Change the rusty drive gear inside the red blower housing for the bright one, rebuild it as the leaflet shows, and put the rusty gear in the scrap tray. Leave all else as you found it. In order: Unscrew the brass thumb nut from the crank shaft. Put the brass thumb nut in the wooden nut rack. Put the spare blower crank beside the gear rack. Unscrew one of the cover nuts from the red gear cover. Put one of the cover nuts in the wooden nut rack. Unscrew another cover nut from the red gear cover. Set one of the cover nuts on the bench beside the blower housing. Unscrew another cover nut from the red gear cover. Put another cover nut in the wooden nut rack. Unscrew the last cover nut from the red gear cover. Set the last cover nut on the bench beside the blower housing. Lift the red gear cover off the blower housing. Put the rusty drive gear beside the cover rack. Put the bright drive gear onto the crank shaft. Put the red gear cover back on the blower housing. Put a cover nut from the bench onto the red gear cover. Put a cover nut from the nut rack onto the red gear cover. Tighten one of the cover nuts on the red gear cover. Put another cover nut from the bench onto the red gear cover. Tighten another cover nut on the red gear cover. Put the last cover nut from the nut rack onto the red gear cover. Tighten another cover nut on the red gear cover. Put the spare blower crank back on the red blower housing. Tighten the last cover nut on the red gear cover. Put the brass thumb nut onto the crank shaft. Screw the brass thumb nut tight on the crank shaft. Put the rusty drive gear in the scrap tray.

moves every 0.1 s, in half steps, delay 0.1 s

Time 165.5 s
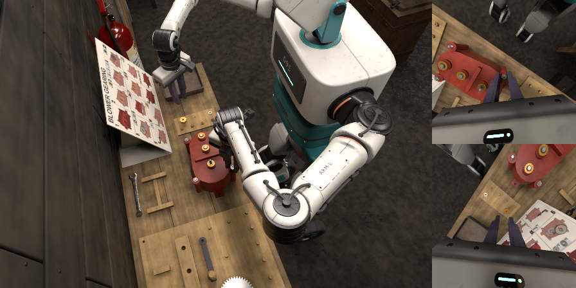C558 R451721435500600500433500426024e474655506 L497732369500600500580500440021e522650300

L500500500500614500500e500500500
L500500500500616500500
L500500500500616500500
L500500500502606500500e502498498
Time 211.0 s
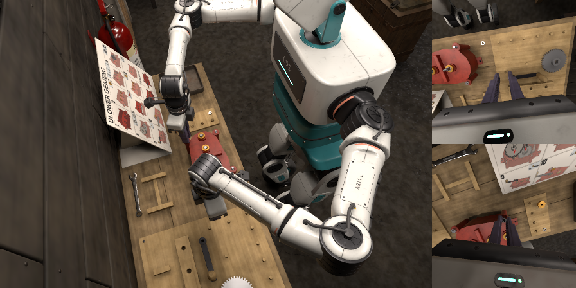C558 R457732399500600500504500600012e465659473 L483721328500600501530500405024e545647285

R500500500500432500500
R500500500500476500500
hold
hold
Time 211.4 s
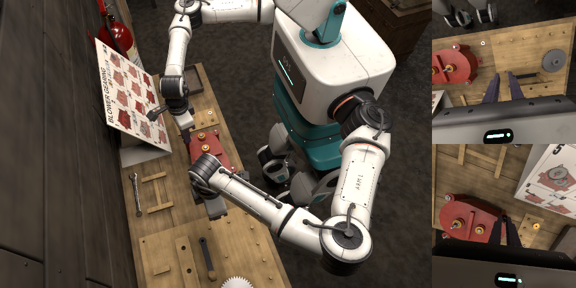C558 R457732399500600500453500588012e465660473 L483721328500600501530500405024e545647285

R502478502 L487502524
R502462511 L474504550
R509474538 L459508576498502500500
R516500568 L450508590e419492554
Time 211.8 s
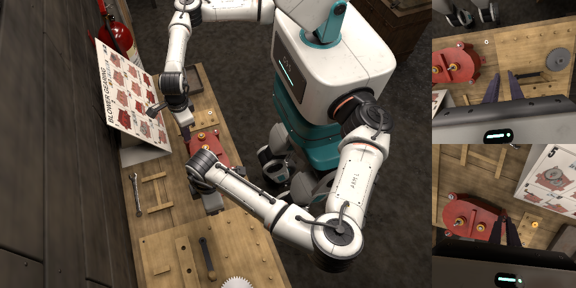C558 R457728399500600500454500589012e465658474 L480722333500600501530500405024e540647287

R520518587e513500584 L447510600e417492564
R525530596 L449512596500500502500
R526532599 L462526572
R526536599 L475538546
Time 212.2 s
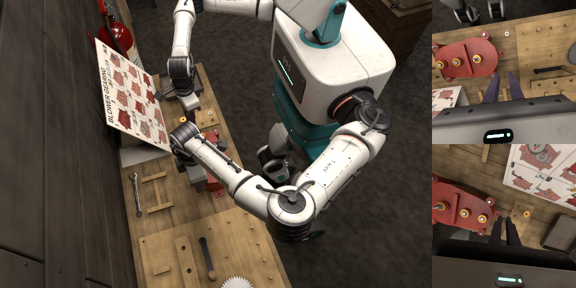C558 R461730417499600499454500589012e468658492 L470724353501600499530499404024e522646301

R524542590 L488542522
R520552579 L497538506
R512560547 L498522498
R503562517
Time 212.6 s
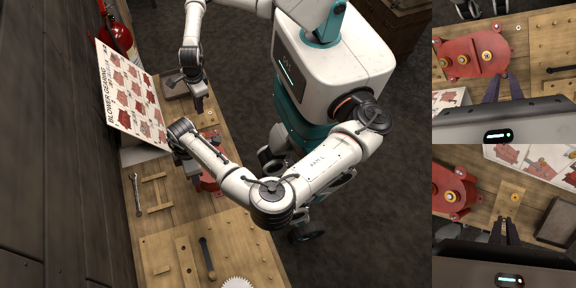C558 R466740437500600499454500589012e476662511 L466733360500600499529499404024e516651306

R500552502
R500538500 L500500500
R500520500
hold
